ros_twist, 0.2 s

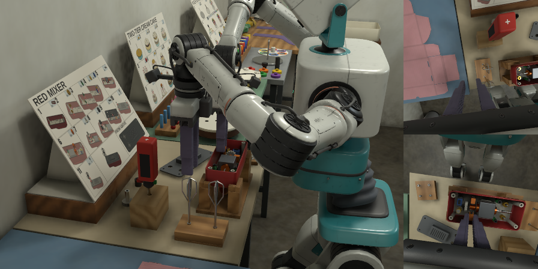R 335 20 951, 0 0 -100, 1 100 0, 11. L 348 332 1048, 0 0 -100, -1 -100 0, 30. Base. Camera 114 1247 1549, 20 -89 -41, -97 -23 1

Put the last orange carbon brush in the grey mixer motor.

right_twist: {linear: {x: -0.002, y: 0.000, z: -0.023}, angular: {x: 0.00, y: 0.00, z: 0.00}}
right_gripper: {position: 0.000}
left_twist: {linear: {x: 0.000, y: 0.000, z: 0.000}, angular: {x: 0.00, y: 0.00, z: 0.00}}
left_gripper: {position: 0.030}
cmd_vel: {linear: {x: 0.000, y: 0.000}, angular: {z: 0.00}}
